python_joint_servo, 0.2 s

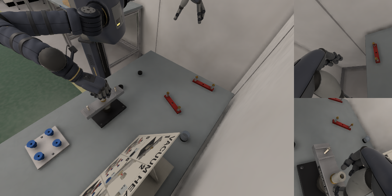R joints 80 141 -84 126 117 -54 -37, 219 -508 124, 0 0 -100, 97 24 0, 23, tips 15 20 124, 15 73 126, 6 44 74, -10 41 66, -21 39 59. L joints 112 4 -78 84 -107 99 -102, 523 -84 313, 0 0 -100, -100 0 0, 96, tips 15 12 123, 21 -106 124, 4 -106 125, -13 -107 122, -28 -104 102. Torso joints 620. Base. Camera 487 -830 587, -12 61 -78, 97 23 3
right.servo_j([1.405, 2.469, -1.475, 2.199, 2.040, -0.941, -0.640])
right.gripper.move(0.023)
right.move_thumb(0.015, 0.020, 0.124)
right.move_index(0.015, 0.073, 0.126)
right.move_middle(0.006, 0.044, 0.074)
right.move_ring(-0.010, 0.041, 0.066)
right.move_little(-0.021, 0.039, 0.059)
left.servo_j([1.947, 0.068, -1.370, 1.475, -1.859, 1.720, -1.783])
left.gripper.move(0.096)
left.move_thumb(0.015, 0.012, 0.123)
left.move_index(0.021, -0.106, 0.124)
left.move_middle(0.004, -0.106, 0.125)
left.move_ring(-0.013, -0.107, 0.122)
left.move_little(-0.028, -0.104, 0.102)
torso.move(0.620)
base.move(0.000, 0.000, 0.000)

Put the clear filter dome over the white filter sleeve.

right.servo_j([1.404, 2.470, -1.472, 2.201, 2.042, -0.942, -0.639])
right.move_index(0.015, 0.074, 0.126)
right.move_ring(-0.010, 0.041, 0.067)
right.move_little(-0.021, 0.039, 0.060)
